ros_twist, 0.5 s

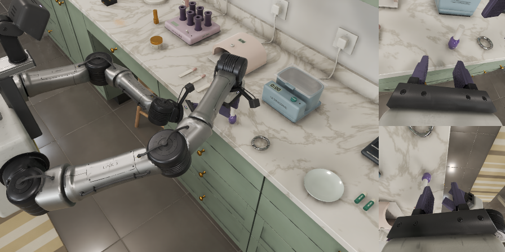R 673 -269 125, 0 1 -100, -95 -30 0, 40. L 634 -184 45, 88 -23 -43, -24 -97 3, 55. Base. Camera 132 -868 927, 36 56 -74, 82 -57 -3

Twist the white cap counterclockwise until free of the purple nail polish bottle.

right_twist: {linear: {x: 0.067, y: 0.035, z: -0.023}, angular: {x: 0.00, y: 0.00, z: -1.81}}
right_gripper: {position: 0.040}
left_twist: {linear: {x: 0.064, y: -0.072, z: -0.004}, angular: {x: -0.07, y: -0.40, z: -0.07}}
left_gripper: {position: 0.055}
cmd_vel: {linear: {x: 0.000, y: 0.000}, angular: {z: 0.000}}
